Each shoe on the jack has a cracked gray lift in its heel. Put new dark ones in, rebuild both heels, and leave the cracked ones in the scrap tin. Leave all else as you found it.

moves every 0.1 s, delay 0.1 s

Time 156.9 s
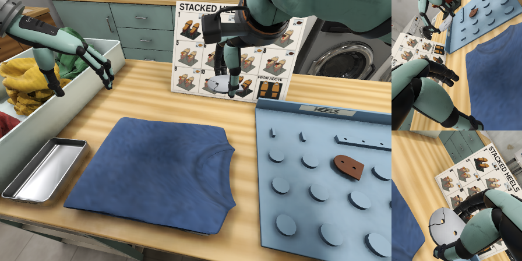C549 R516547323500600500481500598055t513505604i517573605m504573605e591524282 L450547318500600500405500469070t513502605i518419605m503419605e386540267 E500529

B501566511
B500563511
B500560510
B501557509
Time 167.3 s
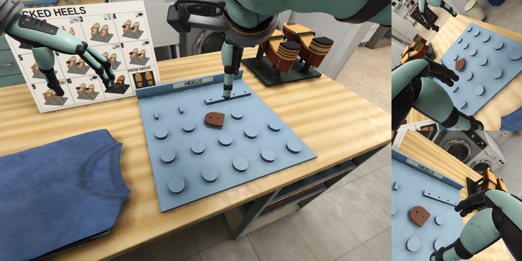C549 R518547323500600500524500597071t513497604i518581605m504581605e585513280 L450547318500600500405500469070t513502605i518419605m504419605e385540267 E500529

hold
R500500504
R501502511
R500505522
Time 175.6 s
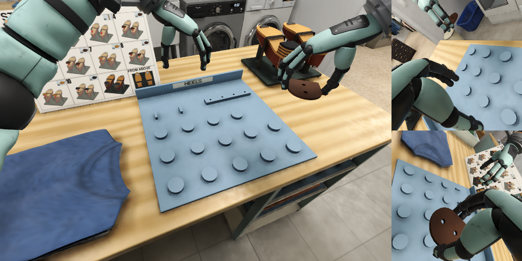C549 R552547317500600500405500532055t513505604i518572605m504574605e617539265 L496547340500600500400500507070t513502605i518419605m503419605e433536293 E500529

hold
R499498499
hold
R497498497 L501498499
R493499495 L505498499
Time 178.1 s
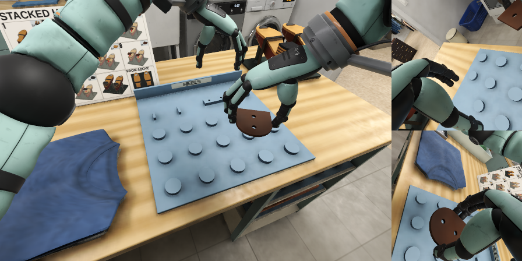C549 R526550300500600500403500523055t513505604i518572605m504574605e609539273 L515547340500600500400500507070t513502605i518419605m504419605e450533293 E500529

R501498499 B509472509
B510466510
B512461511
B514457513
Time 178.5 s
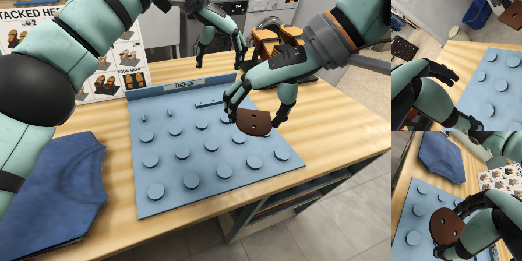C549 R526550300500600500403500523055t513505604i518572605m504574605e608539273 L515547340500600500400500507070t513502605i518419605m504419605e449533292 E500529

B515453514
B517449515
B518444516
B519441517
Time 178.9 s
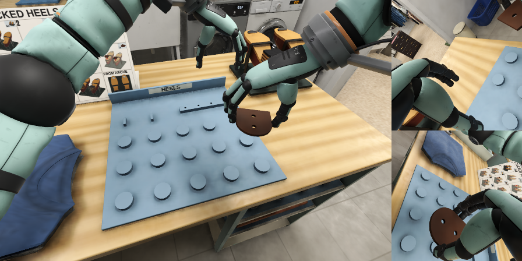C549 R525550300500600500403500523055t513505604i518572605m504574605e607539272 L515547340500600500400500507070t513502605i518419605m504419605e448533292 E500529

B520439518
L500498498 B521437519
B521435519
B521433520
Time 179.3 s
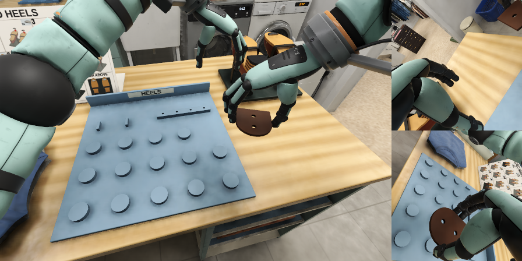C549 R525550300500600500403500523055t513505604i518572605m504574605e606539272 L515547340500600500400500507070t513502605i518419605m504419605e447533292 E500529

B522432520
B523432520
B522432520
B522432520
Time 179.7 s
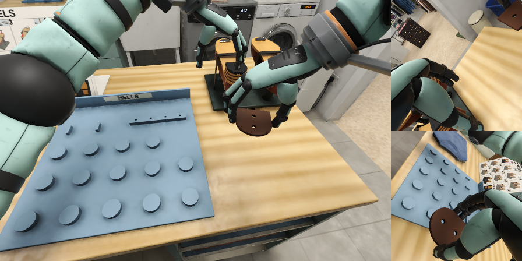C549 R525550300500600500403500523055t513505604i518572605m504574605e605539272 L514547340500600500400500507070t513502605i518419605m503419605e447533292 E500529

B522433520
B521436519
B520438518
B520440518
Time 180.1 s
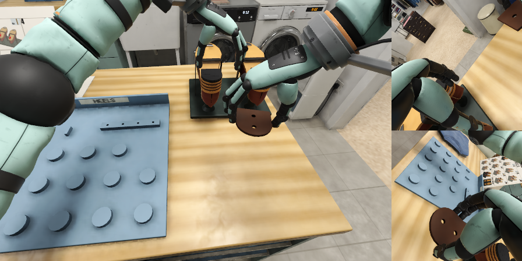C549 R525550300500600500403500523055t513505604i518572605m504574605e605539272 L514547340500600500400500507070t513502605i518419605m503419605e447533292 E500529

B519442517
B517446516
B516450515
B515454514
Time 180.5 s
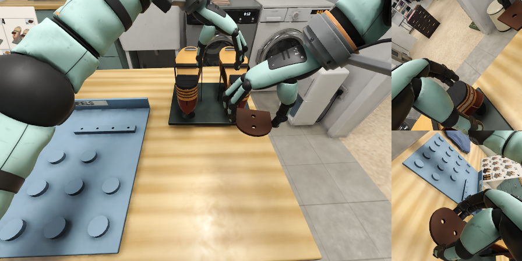C549 R525550300500600500403500523055t513505604i518572605m504574605e606539272 L514547340500600500400500507070t513502605i518419605m503419605e447533292 E500529

B513459512
B511464511
B510468509
B509474508
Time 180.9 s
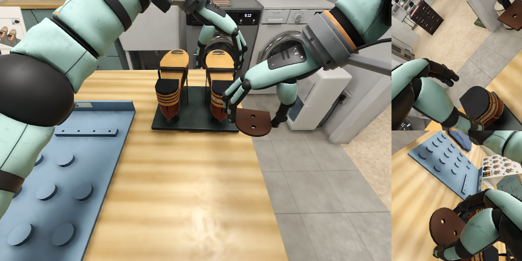C549 R525550300500600500403500523055t513505604i518572605m504574605e607539273 L514547340500600500400500507070t513502605i518419605m503419605e448533292 E500529

B507479506
B504485504
B503491503
hold
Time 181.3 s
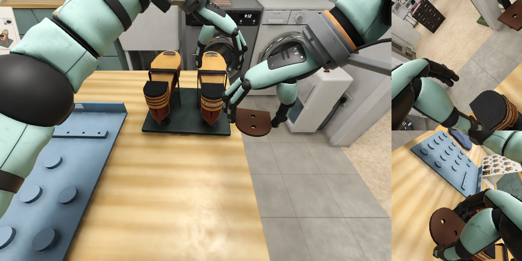C549 R525550300500600500403500523055t513505604i518572605m504574605e607539273 L514547340500600500400500507070t513502605i518419605m504419605e448533292 E500529

hold
hold
hold
hold
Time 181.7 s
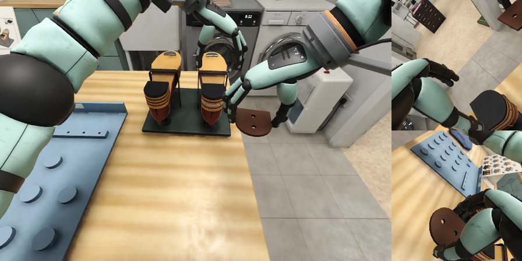C549 R525550300500600500403500523055t513505604i518572605m504574605e609539274 L514547340500600500400500507070t513502605i518419605m504419605e450533293 E500529

hold
hold
hold
L498502498
L497508497
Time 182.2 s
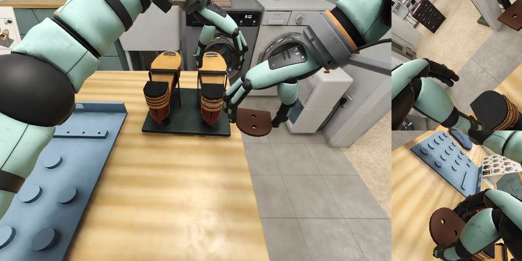C549 R525550300500600500403500523055t513505604i518572605m504574605e609539273 L515547340500600500400500507070t513502605i518419605m504419605e450533293 E500529

L496516497
L495522496500501499500
L495524497
L496523498500501500500
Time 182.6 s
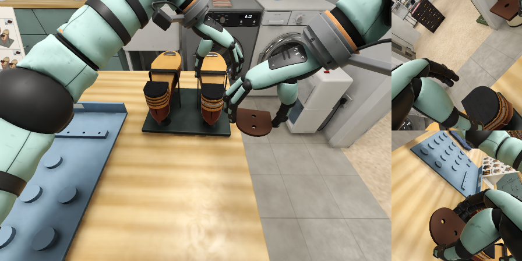C549 R525550300500600500403500523055t513505604i518572605m504574605e609539274 L513554339500600500400500507070t513502605i518419605m504419605e445539294 E500529

L498517498
L499510498
L500504498
hold
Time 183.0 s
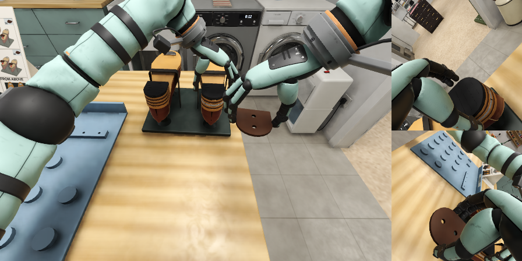C549 R525550300500600500403500523055t513505604i518572605m504574605e609539273 L513563339500600500400500508070t513502605i518419605m503419605e443545294 E500529

hold
hold
Lt499495500i500505500m500505500
Lt499490500i500511500m500511500
Lt500489500i500511500m500512500
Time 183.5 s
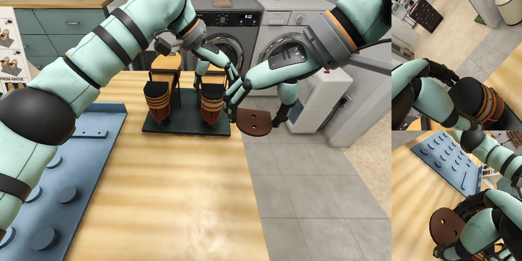C549 R525550300500600500403500523055t513505604i518572605m504574605e609539274 L513563339500600500400500508065t513500605i518422606m504421605e443545294 E500529

Lt500493500i500504500m500503500
Lt500495500i500503500m500500499
Lt501484499i499510500m500503499
Lt502474497i499517499m500508499
Lt502474496i499517498
Lt502472495i500519497m500511499
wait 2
L499497498
L499496498
L499495499
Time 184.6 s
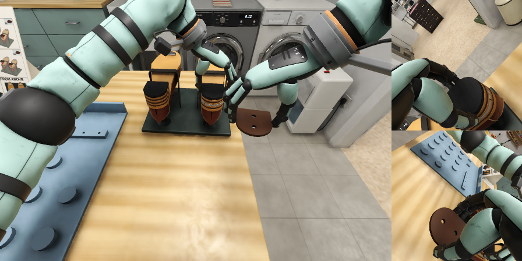C549 R525550300500600500403500523055t513505604i518572605m504574605e609539273 L513563339500600500400500508052t513493605i518429605m503429605e443545294 E500529

L499494499
L499493498
hold
hold
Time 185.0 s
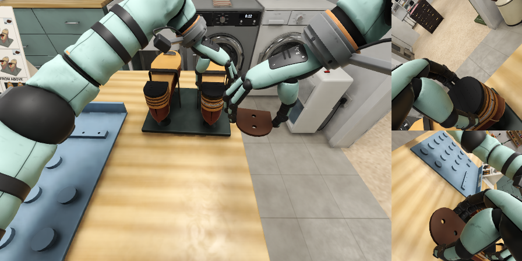C549 R525550300500600500403500523055t513505604i518572605m504574605e609539273 L513561339500600500400500508052t513493605i518429605m503429605e443544294 E500529

L499501499
L499503499
hold
hold
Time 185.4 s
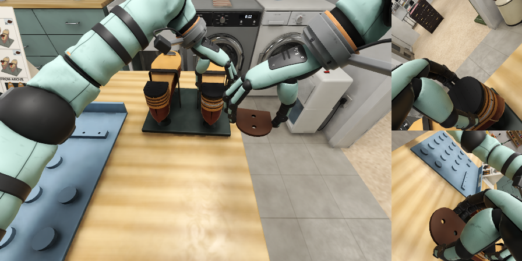C549 R525550300500600500403500523055t513505604i518572605m504574605e609539273 L513562339500600500400500508052t513493605i518429605m503429605e443544294 E500529

hold
Lt500486499i500509499m500505499
L499499499t501500500i500501500m500501500
Lt500501500i500499500m500499500
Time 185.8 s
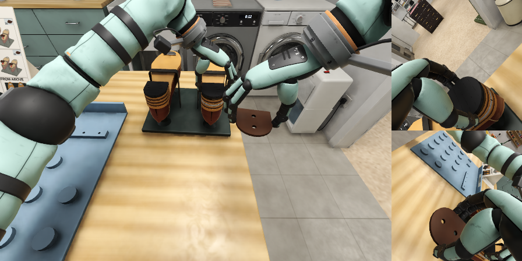C549 R525550300500600500403500523055t513505604i518572605m504574605e609539274 L513562339500600500400500508052t513494605i518428605m503429605e443545294 E500529

Lt500501500i500498500m500498500
Lt500501500i500498500m500497500
Lt500502500i500497500m500497500
Lt500505500i500494500m500494500
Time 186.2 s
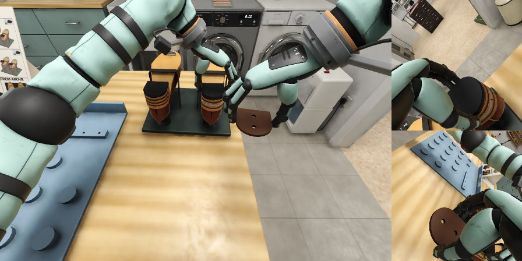C549 R525550300500600500403500523055t513505604i518572605m504574605e609539274 L513562339500600500400500508057t513496605i518426605m503426606e443545294 E500529

Li500495500
hold
Lt499501500
L499500498
L499502498
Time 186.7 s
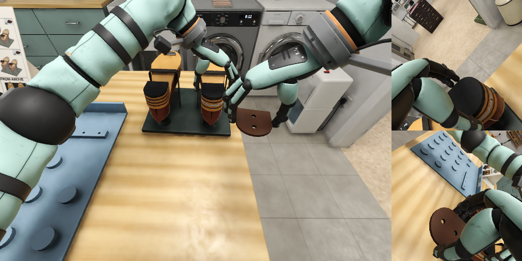C549 R525550300500600500403500523055t513505604i518572605m504574605e609539274 L513562339500600500400500508067t513501605i518421605m503421606e443545294 E500529

L499505499
L499508499
L499508498
L499506498
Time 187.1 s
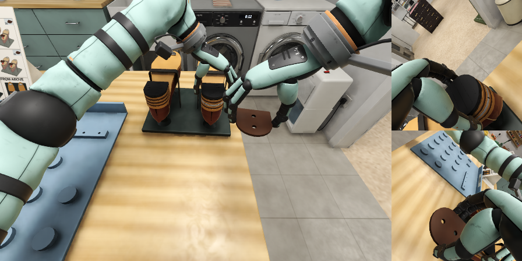C549 R525550300500600500403500523055t513505604i518572605m504574605e609539274 L513565339500600500400500508067t512501605i518421605m503421606e443546294 E500529

L499503498
hold
L499499499
hold
hold
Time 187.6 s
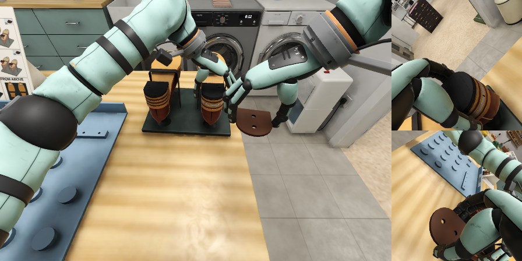C549 R525550300500600500403500523055t513505604i518572605m504574605e609539274 L513568339500600500400500508067t512501605i518421605m503421606e442548294 E500529

Rt502505500i499495500m500499500 Lt500496500i500505500m500505500
Rt502506500
Rt501506500m500498500 Li500505500
Lt500497500i500505500m500505500
Lt500497500
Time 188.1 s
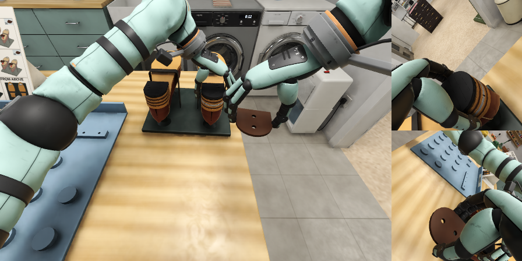C549 R525550300500600500403500523055t515506604i517572605m504573605e609539274 L513568339500600500400500508059t513497605i518426605m503425606e442548294 E500529

Lt500497500
Rt499506500 Lt500499500i499500500m500500499
Lt500497500i499503500m500501499
Lt500496500i500504500m500502500
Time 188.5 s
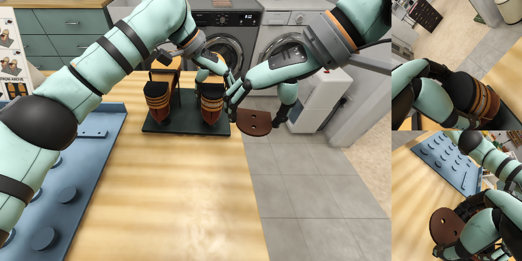C549 R525550300500600500403500523055t514506604i517572605m504573605e609539274 L513568339500600500400500508056t513496605i518427605m503428605e442548294 E500529

hold
Lt500496500i500505500m500503500
hold
L499497498
L499495498t500495500
L499492499
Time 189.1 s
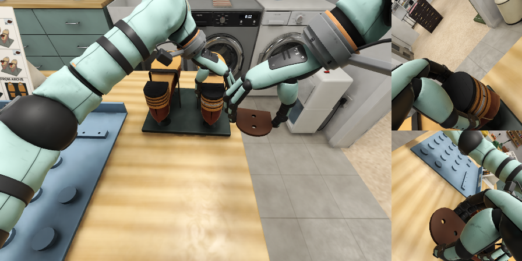C549 R525550300500600500403500523055t513506604i517572605m504573605e609539273 L513568339500600500400500508054t513495605i518429605m503428605e442548294 E500529

L499490499
L499490498
L499491498
L499491498
